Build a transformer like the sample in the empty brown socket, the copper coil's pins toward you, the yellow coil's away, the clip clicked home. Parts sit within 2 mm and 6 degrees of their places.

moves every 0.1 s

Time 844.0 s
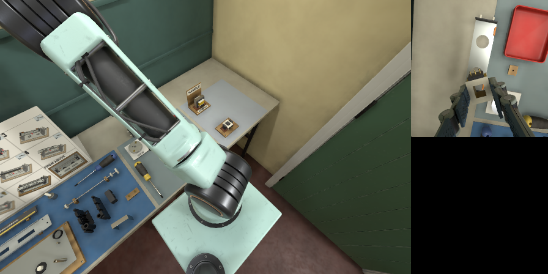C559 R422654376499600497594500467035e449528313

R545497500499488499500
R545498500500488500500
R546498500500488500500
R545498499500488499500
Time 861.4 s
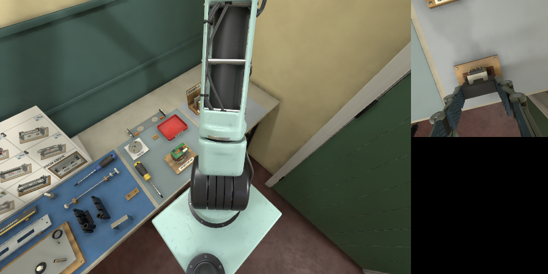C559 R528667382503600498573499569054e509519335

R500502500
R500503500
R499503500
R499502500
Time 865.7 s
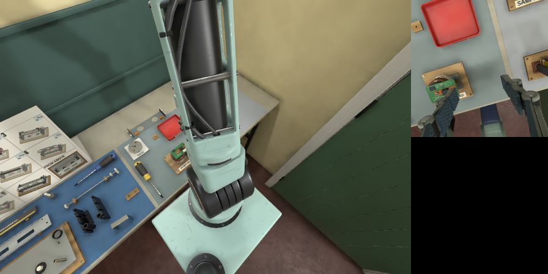C559 R485651356503600498576499565078e492504307

R458501469
R459500468499501500500
R460499469
R461498468499501501500
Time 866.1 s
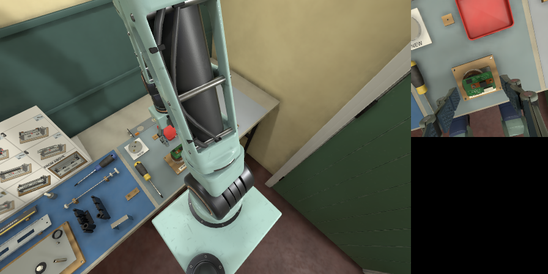C559 R468651342504600498577498564075e487503299

R461499466500502501500
R461499466500502501500
R462500466499502501500
R462500466
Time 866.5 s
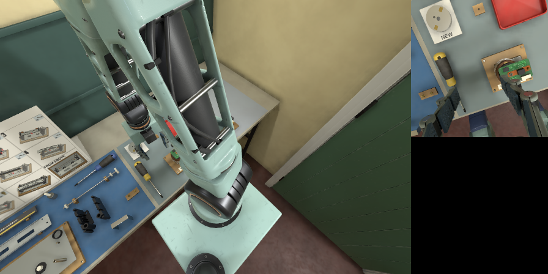C559 R451651326504600498578498562075e482502293

R462500465499501501500
R466501462499502501500
R471502459
R476504457500501501500
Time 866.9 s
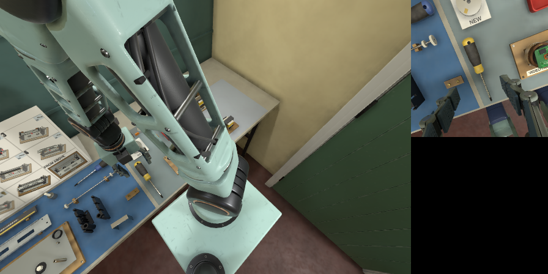C559 R438651311503600498580498560075e477503287

R479506455500501501500
R483508454499501500500
R484510454499502500500
R485512454
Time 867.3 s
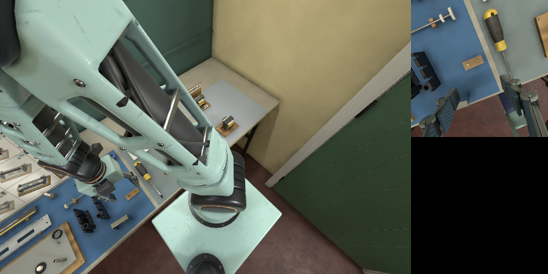C559 R430654291504600499581498559075e470505279

R485514455499501501500
R486519458
R488523461
R492523472
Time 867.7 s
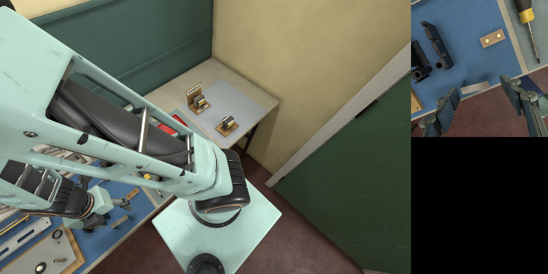C559 R424664271503600499582498558075e460510270

R496520484
R499511494499501501500
hold
hold
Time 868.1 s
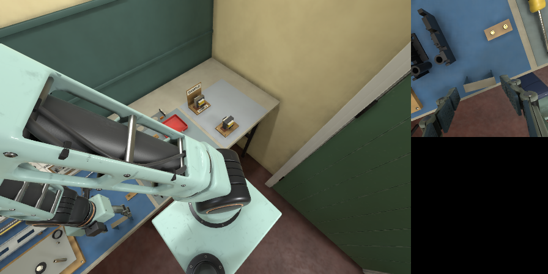C559 R423668268503600498582499557075e455514267

hold
R500503500500499500503
R501507499500499500503
R501510500500499500503
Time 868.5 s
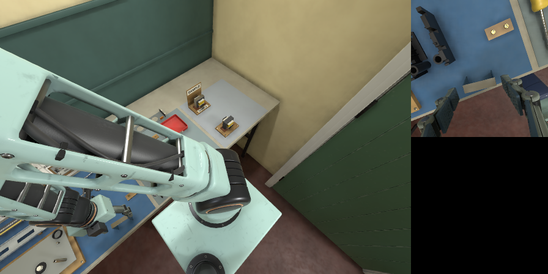C559 R424670268503600498582499558078e454515268

R501512500500500500496
R500513500
R500513500
R500511500500500500506
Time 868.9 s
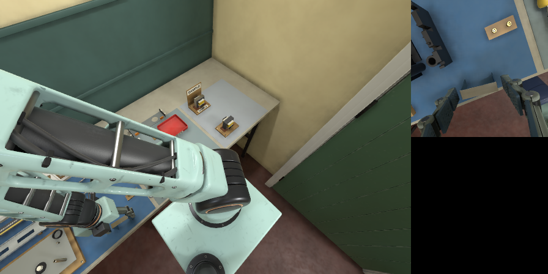C559 R424676268503600498582499558078e449519267

R501508500
hold
hold
hold
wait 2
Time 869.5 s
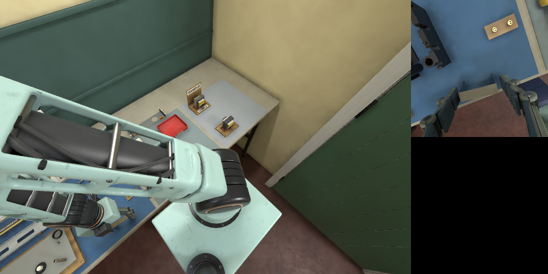C559 R424677268503600498582499558074e447520267

R500500500500500500474
hold
hold
hold
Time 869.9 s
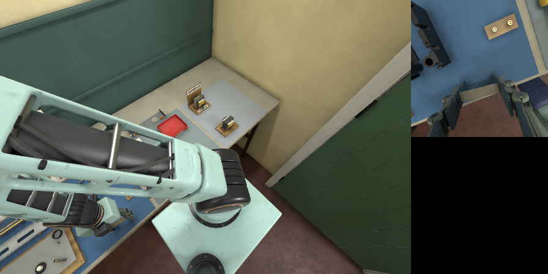C559 R424677268503600498582499558059e447520267

hold
hold
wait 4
R500489501
R500477502
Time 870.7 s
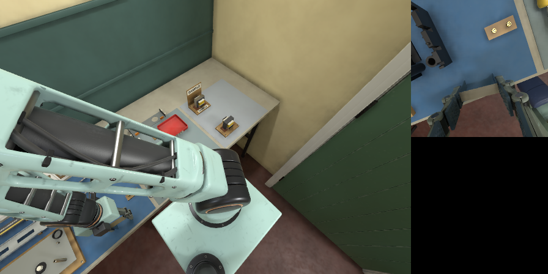C559 R424674268502600498582499558058e449519267

R502468507
R502463513500499500500
R504466523
R508472533
